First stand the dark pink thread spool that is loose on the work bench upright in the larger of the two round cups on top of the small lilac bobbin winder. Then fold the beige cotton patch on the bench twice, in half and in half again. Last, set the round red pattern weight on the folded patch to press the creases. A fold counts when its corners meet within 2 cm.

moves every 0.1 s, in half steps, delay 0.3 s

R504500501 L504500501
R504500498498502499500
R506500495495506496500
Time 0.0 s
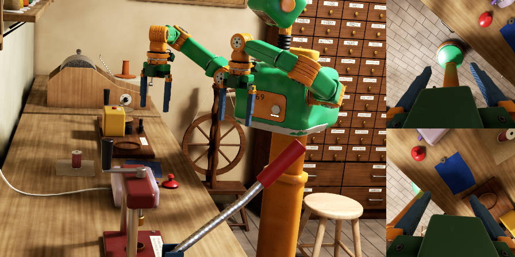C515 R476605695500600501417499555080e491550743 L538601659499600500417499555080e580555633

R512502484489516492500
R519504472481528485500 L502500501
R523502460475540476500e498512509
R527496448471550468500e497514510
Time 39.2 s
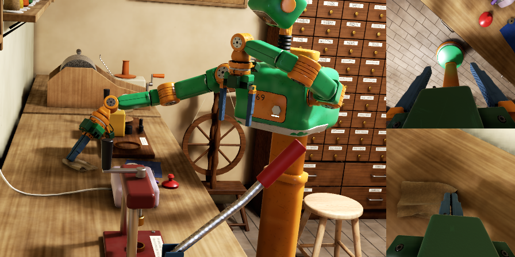C515 R409655699453573451430503571002e486599736 L538601659499600500417499555080e580555633

hold
hold
hold
hold
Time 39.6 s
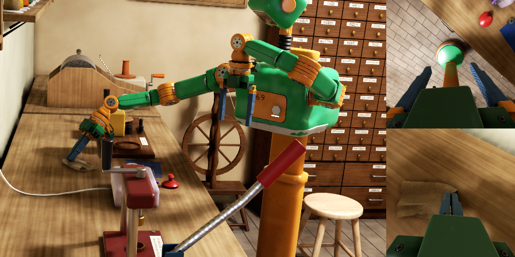C515 R409655699453573451430503571002e486599736 L538601659499600500417499555080e580555633

hold
hold
hold
hold
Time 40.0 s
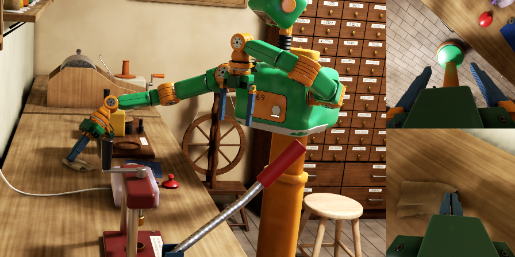C515 R409655699453573451430503571002e486599736 L538601659499600500417499555080e580555633

hold
hold
hold
hold
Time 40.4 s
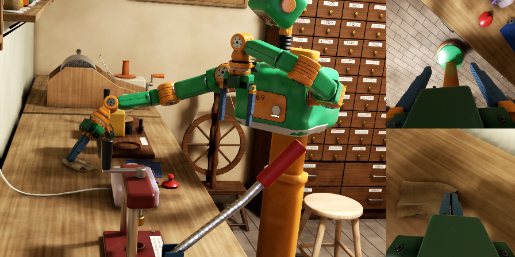C515 R409655699453573451430503571002e486599736 L538601659499600500417499555080e580555633

R508478496
R514454491502500501500
R521448486510500510500
R530454477519498517500
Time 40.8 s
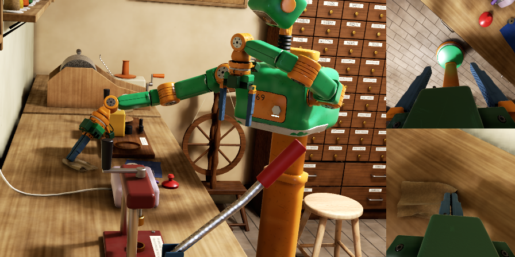C515 R410654699453574451430503571002e487598738 L538601659499600500417500555080e580555633

R537468471523498520500
R537480471523498520500
R533492473523496520500
R528500476523498523500
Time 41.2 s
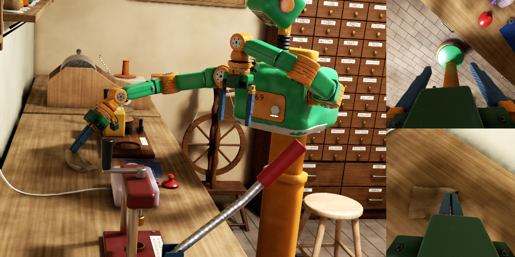C515 R414644695445573460431486571002e487588748 L538601659499600500417500555080e580555633

R527510478523500523500
R526516479522500524500
R525520481521498521500
R522520481518498519500
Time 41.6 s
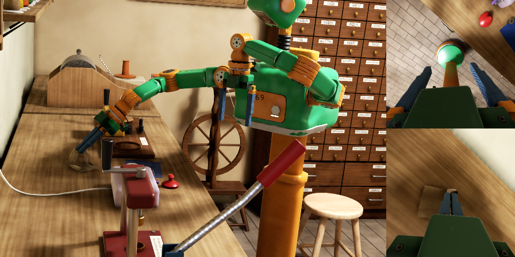C515 R419644689433569472434463566002e488591747 L538601659499600500417500555080e580555633

R514512488512500511500
hold
hold
R503500502
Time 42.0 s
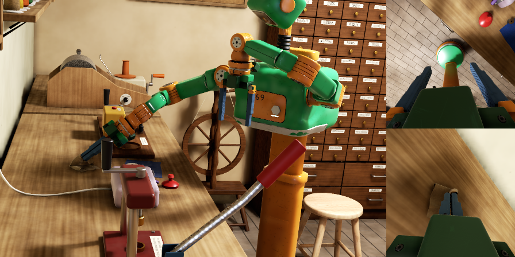C515 R423648685424562480440446560002e489600743 L538601659499600500417500555080e580555633

R504502501499500502500
R510508493504504505500
R518514486508508509500
R516514485508510509500
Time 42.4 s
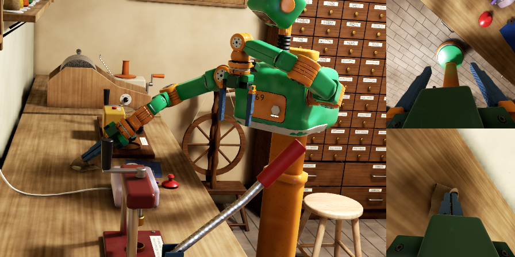C515 R423648685424562480441446560002e489601743 L538601659499600500417500555080e580555633

R514510488507508508500
R510506493
hold
R503498502
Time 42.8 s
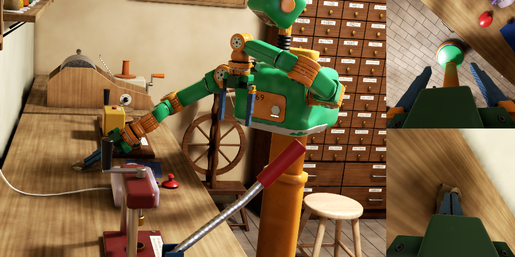C515 R426651682419558489448439560002e491608736 L538601659499600500417500555080e580555633

hold
R503498500
R504500495
R506500492
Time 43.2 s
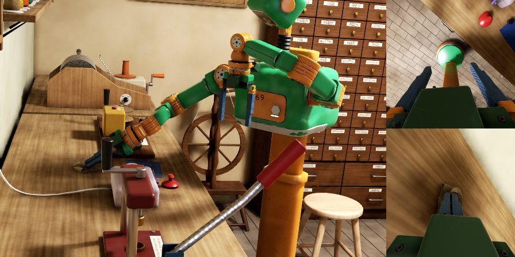C515 R427651682419558489448439560002e492608736 L538601659499600500417500555080e580555633

R507498490
R506498489
R505498494
hold
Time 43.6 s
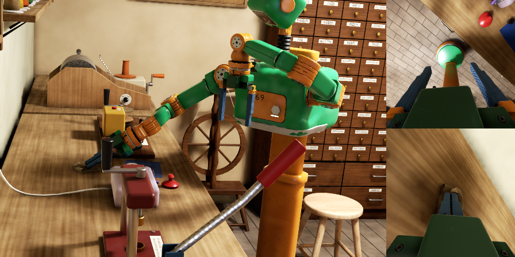C515 R427651680419558489448439560002e492609735 L538601659499600500417500555080e580555633

hold
hold
hold
hold
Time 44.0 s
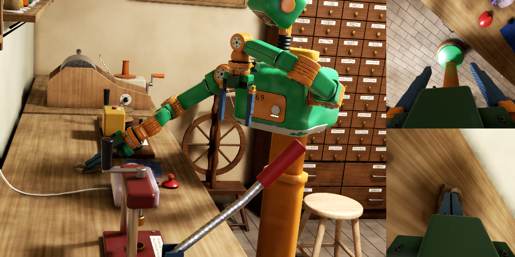C515 R428651679419558489448439560002e492609734 L538601659499600500417500555080e580555633

R500500500
hold
hold
hold
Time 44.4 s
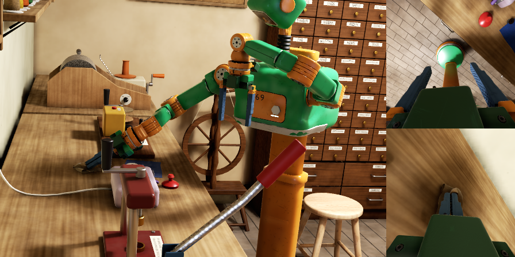C515 R427651679419558489448439560002e492609734 L538601659499600500417500555080e580555633

R503498500502500501512
hold
hold
hold
